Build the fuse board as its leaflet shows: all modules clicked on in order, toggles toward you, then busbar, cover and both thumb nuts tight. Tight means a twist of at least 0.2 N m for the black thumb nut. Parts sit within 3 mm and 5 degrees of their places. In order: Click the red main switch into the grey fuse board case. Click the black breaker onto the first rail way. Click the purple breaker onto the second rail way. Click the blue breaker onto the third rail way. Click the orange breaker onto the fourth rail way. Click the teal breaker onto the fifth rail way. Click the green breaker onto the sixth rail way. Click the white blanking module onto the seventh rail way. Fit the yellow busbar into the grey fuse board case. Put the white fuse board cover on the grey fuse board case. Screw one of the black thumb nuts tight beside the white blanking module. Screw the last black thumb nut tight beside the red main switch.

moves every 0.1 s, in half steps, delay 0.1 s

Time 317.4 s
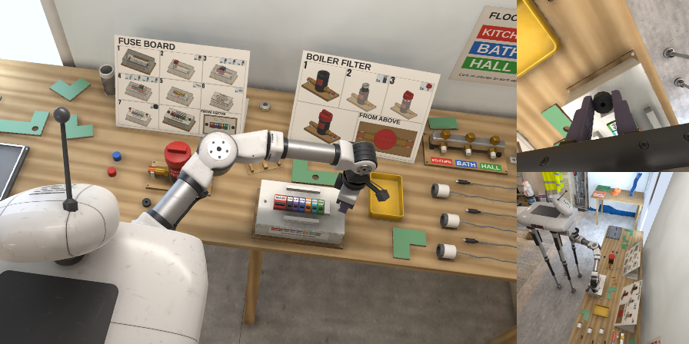C556 R577822437500600500459500409025e488751428

R489508504501488498500
R481516507501476498500
R483520508500478500500
R492518503
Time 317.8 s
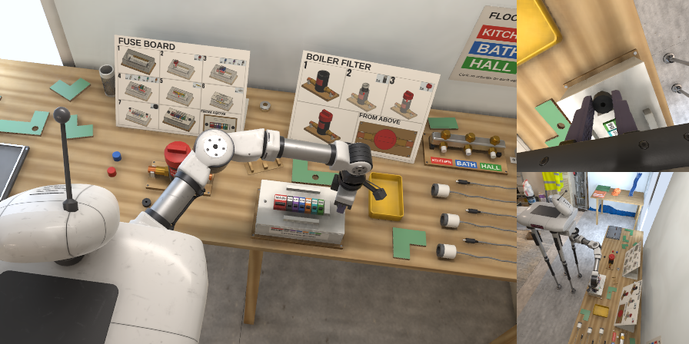C556 R575824438501600500468501405025e486750430

R497518501
R500518500
R500516500
R500514500
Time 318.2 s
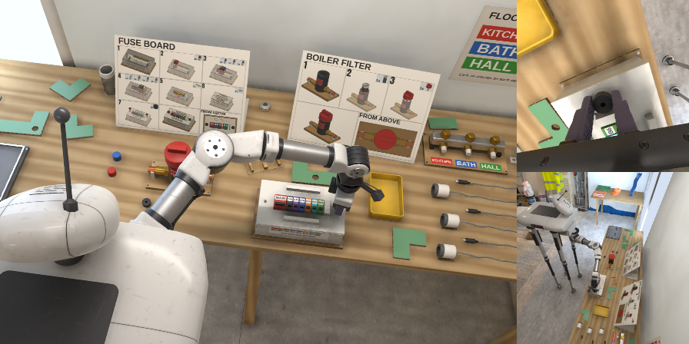C556 R574827438500600500470500404025e485752430

R498510499
R498504499
hold
hold
R498504499500548500500
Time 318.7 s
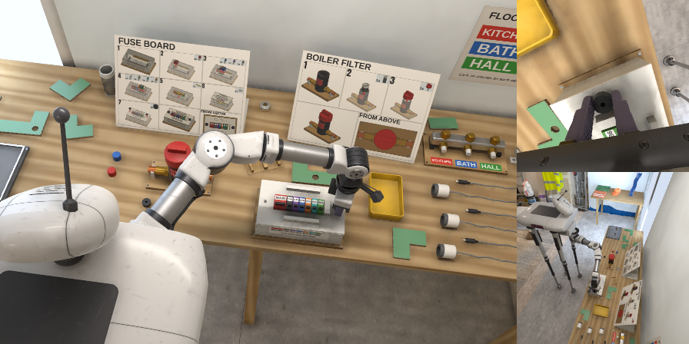C556 R574828438501600500470501405025e486753430

R498504499500596500500
R498504499499620502500
R498504499500624500500
R496504498500626500500
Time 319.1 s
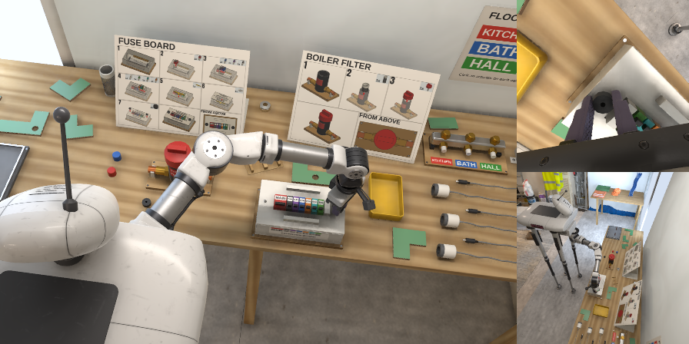C556 R574828438501600500426501433025e485755431

R496504498500624500500
R498504499500624500500
R498506499500624500500
R498506499500626500500
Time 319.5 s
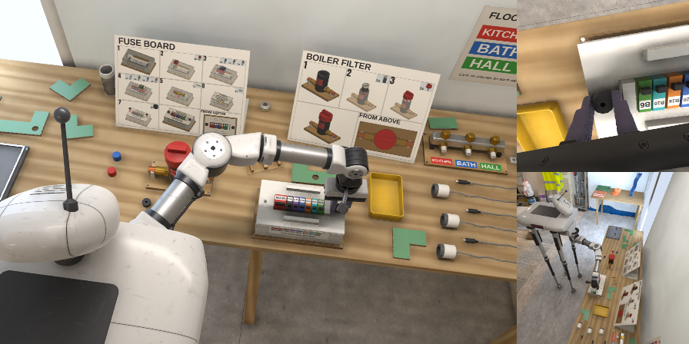C556 R574828438501600500401501515025e484757432

R498506499500626500500
R498506499500624500500
R498506499500624500500
R498506499500624500500
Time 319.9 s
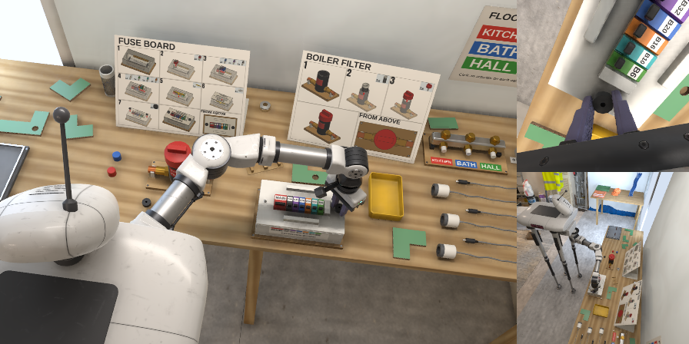C556 R574828438500600500449501586025e484760433

R496506498500624500500
R498506499500626500500
R498506499500626500500
R498506499500624500500
